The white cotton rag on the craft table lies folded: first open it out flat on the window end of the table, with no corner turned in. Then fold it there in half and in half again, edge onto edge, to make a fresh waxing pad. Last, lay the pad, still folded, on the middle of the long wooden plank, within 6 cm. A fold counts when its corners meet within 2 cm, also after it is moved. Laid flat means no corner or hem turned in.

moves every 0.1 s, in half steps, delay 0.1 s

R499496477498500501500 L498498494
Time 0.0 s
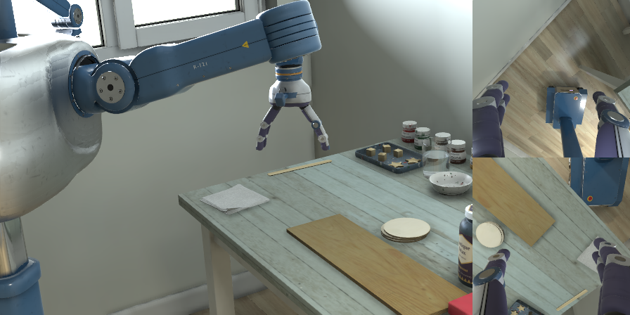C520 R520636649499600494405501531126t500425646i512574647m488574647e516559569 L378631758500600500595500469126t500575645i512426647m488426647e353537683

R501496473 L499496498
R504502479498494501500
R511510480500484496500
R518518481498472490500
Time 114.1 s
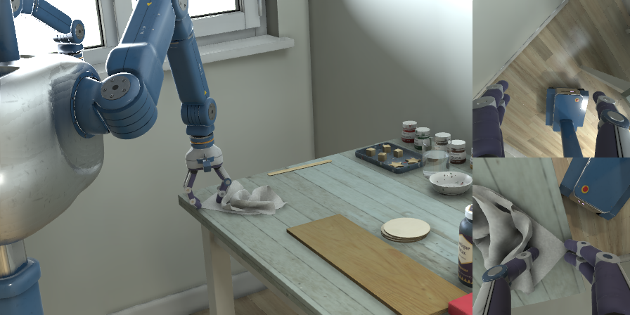C520 R467684688501600501402501480038t500473646i512528647m488528647e454550652 L378641758500600500595500469126t500575645i512426647m488426647e353548683

R508504499t500506500i500495500
R506504499t500505500i500495500m500495500
R506504499t500505500i500495500m500495500
R506504499t500505500i500495500m500495500
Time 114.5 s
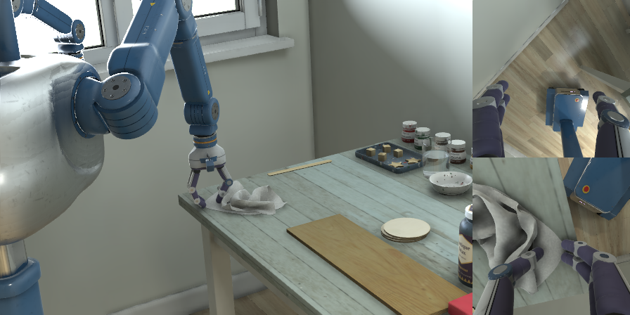C520 R469684688501600501402501480026t500480646i512524647m488523647e456551651 L378641758500600500595500469126t500575645i512426647m488426647e353548683

R508504499t500505500i500495500m500495500
R508502499t500505500i500495500m500495500
R506502498t500504500i500495500m500495500
R506502498t500504500i500495500m500495500
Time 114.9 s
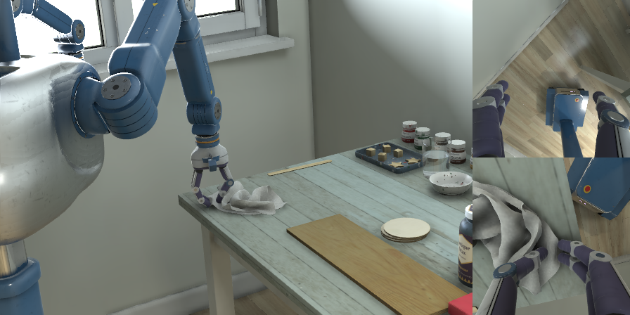C520 R471684688501600501402501480013t500487645i512517646m488517647e457551651 L378641758500600500595500469126t500575645i512426647m488426647e353548683

R506502498t500504500i500495500m500495500
R506502498t500504500i500496500m500495500
Rt500504500i500496500m500495500
Rt500504500i500496500m500495500
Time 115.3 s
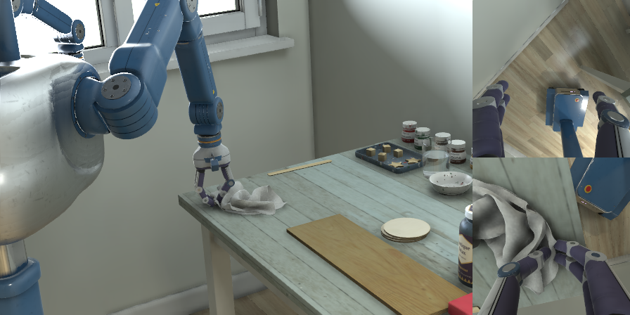C520 R472684689501600501402501480003t500492645i512512646m488511646e459551651 L378641758500600500595500469126t500575645i512426647m488426647e353548683

Ri500496500m500495500
Rt500504501i500495500m500495500
Rt500502500i500495500m500494500
Rt500499500i500494500
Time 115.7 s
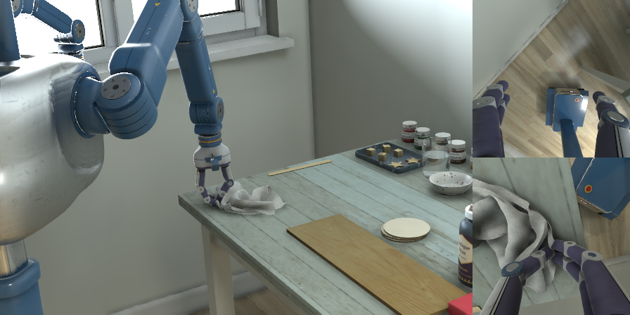C520 R472684689501600501402501480000t500494646i512509647m488508647e459551651 L378641758500600500595500469126t500575645i512426647m488426647e353548683

R501496497i500493499m500492499
R504484498t500500499i500493499
R506468498t500507497i500496497m500495497
R506454498t500515494i500492496m500491495
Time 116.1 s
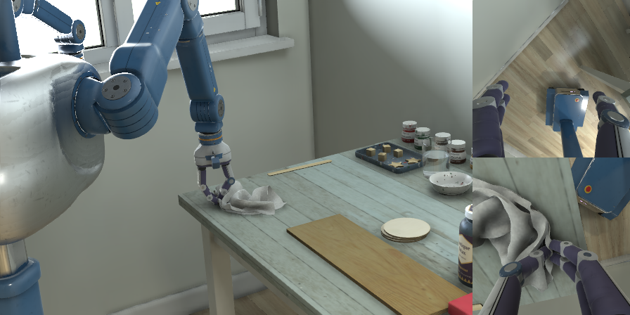C520 R473682689501600500402501480000t500491647i512505648m488504648e459550650 L378641758500600500595500469126t500575645i512426647m488426647e353548683

R505452496t500521490i500487493m500486492
R504458498t500520490i500486493
R504470498m500484492
hold
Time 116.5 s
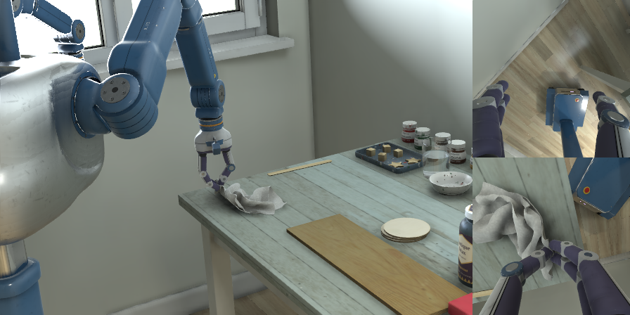C520 R474673689501600501402501480000t500493646i512505647m488506648e459544646 L378641758500600500595500469126t500575645i512426647m488426647e353548683

hold
hold
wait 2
R506474498500504500500
R514446496500508500500
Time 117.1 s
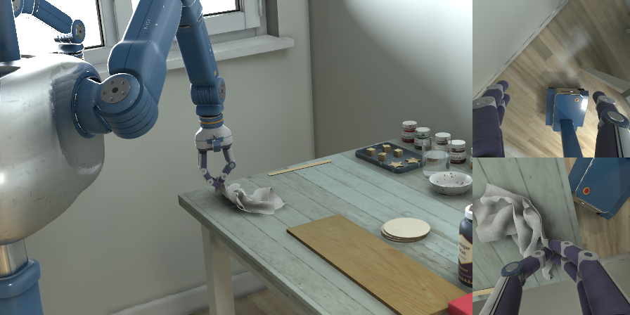C520 R474672689501600501402501480000t500493646i512505647m488505648e459542645 L378641758500600500595500469126t500575645i512426647m488426647e353548683

R520420496500512500500
R524404494500514500500
R526396495500514500500
R529396496500514500500
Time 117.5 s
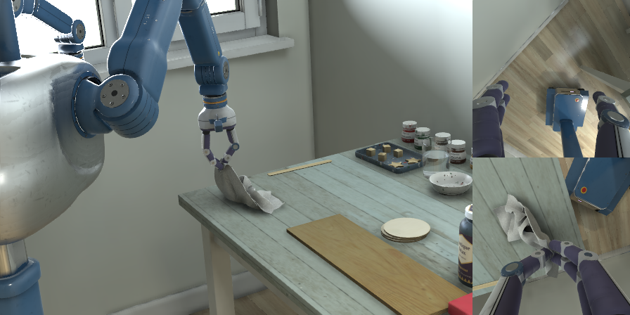C520 R478657689501600501401501487000t500493646i512505647m488505648e461533636 L378641758500600500595500469126t500575645i512426647m488426647e353548683

R533398495500514500500
R536400493500514500500
R544406492499516498500
R554414488499516498500
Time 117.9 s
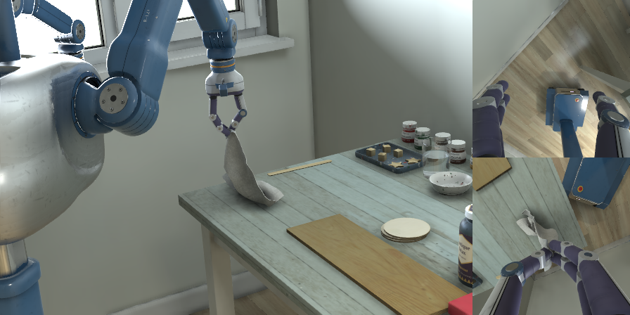C520 R484638688501600501400501496000t500493646i512505647m488505648e465525622 L378641758500600500595500469126t500575645i512426647m488426647e353548683

R559426485500514500500
R567434484500514500500
R573444481497512499500
R576448480497512499500
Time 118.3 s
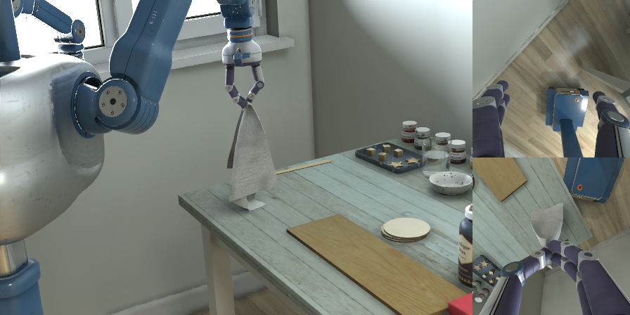C520 R495620687500600502400500507000t500493646i512505647m488505648e474523611 L378641758500600500595500469126t500575645i512426647m488426647e353548683

R578452479499514498500
R578456479499514498500
R580456478499514498500
R580456478499514498500
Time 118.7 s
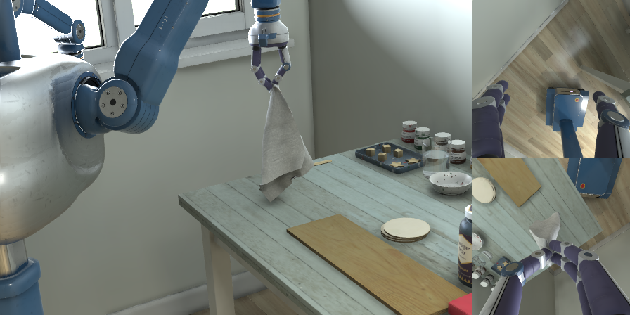C520 R512609684500600501401500517000t500493646i512505647m488505648e483526605 L378641758500600500595500469126t500575645i512426647m488426647e353548683

R577458477499512498500
R575458476499512498500
R565462478499512498500
R551468482500510500500
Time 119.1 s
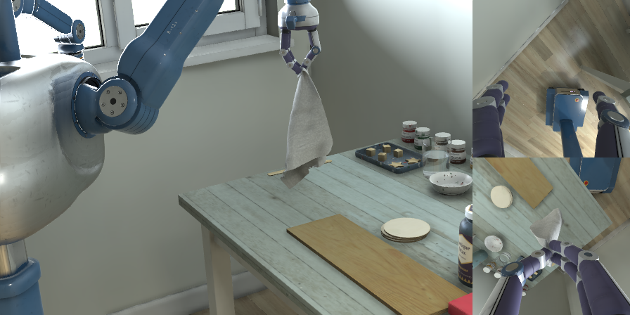C520 R531599680501600501404500527000t500494646i512505647m488505648e489531604 L378641758500600500595500469126t500575645i512426647m488426647e353548683

R527482486500506500500
R507494491
R499498492
hold
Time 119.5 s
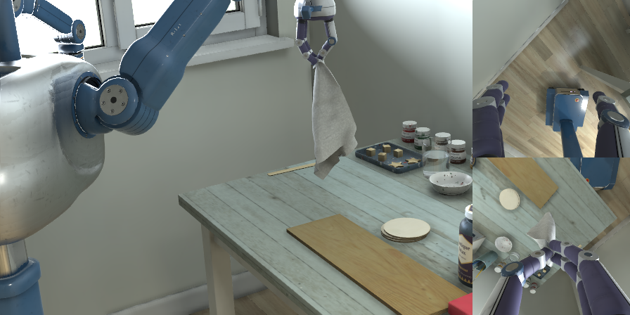C520 R539595678500600501405500531000t500494646i512505647m488505648e492533605 L378641758500600500595500469126t500575645i512426647m488426647e353548683

hold
hold
hold
hold
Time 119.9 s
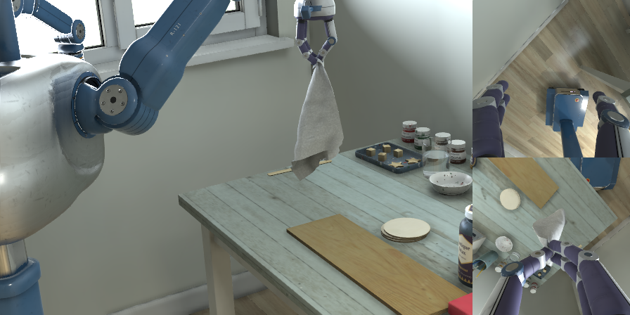C520 R539595678501600501405500531000t500494646i512505647m488505648e491533605 L378641758500600500595500469126t500575645i512426647m488426647e353548683

hold
hold
hold
hold
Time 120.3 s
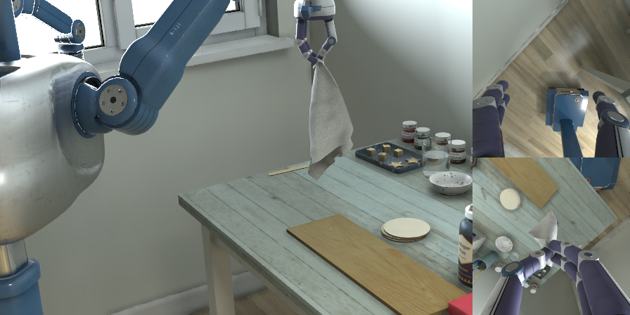C520 R539595678501600501405500531000t500494646i512505647m488505648e491533605 L378641758500600500595500469126t500575645i512426647m488426647e353548683

hold
hold
hold
hold
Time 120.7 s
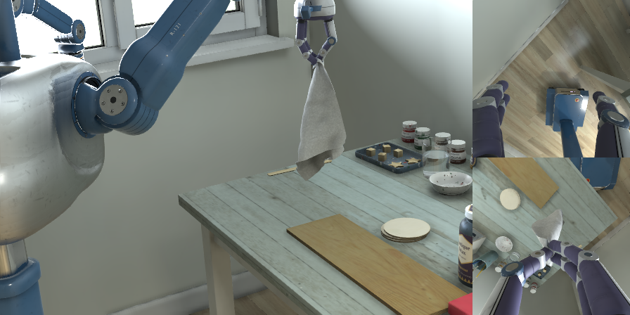C520 R539595678501600501405500531000t500494646i512505647m488505648e491533605 L378641758500600500595500469126t500575645i512426647m488426647e353548683

hold
hold
hold
hold
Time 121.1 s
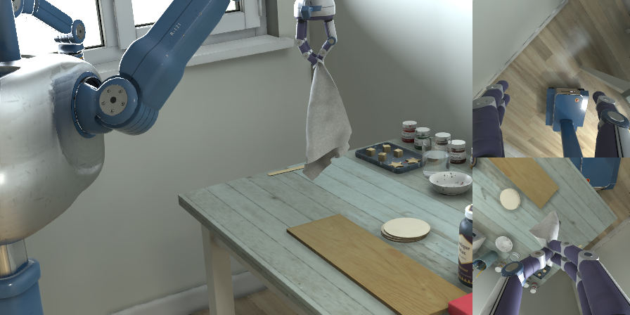C520 R539595678501600501405500531000t500494646i512505647m488505648e491533605 L378641758500600500595500469126t500575645i512426647m488426647e353548683

hold
hold
hold
hold
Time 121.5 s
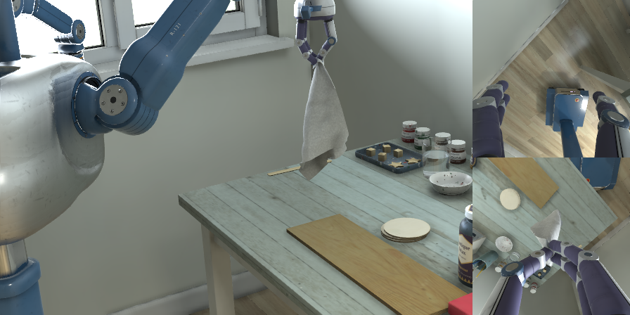C520 R539595678501600501405500531000t500494646i512505647m488505648e491533605 L378641758500600500595500469126t500575645i512426647m488426647e353548683

hold
hold
hold
hold
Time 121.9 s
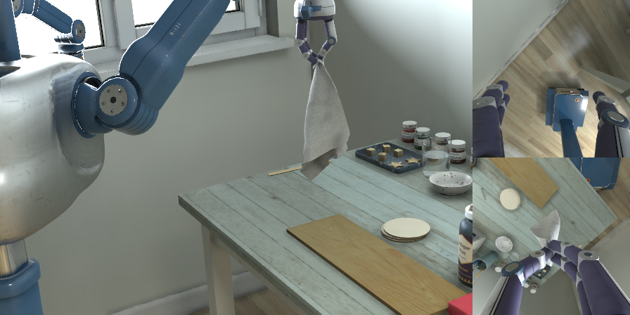C520 R539595678501600501405500531000t500494646i512505647m488505648e491533605 L378641758500600500595500469126t500575645i512426647m488426647e353548683

hold
hold
hold
hold
